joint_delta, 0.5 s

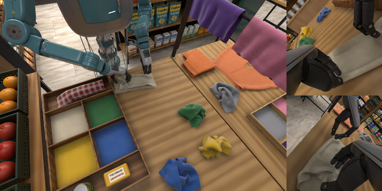R joints 47 27 -74 85 72 -41 -37, 417 -20 784, 2 9 -100, 17 98 9, 46, tips 15 16 124, 21 77 125, 4 77 125. L joints 1 13 -27 111 -9 -69 31, 401 140 784, 0 0 -100, -100 2 0, 3, tips 15 -38 124, 21 -56 125, 4 -56 125. Torso joints 353. Base. Camera 891 -125 1379, -47 25 -85, 42 91 4

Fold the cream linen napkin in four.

R500500500501500500500501t500500500i500500500m500500500 L512508451465469516567501t500500500i500500500m500500500 B500500500
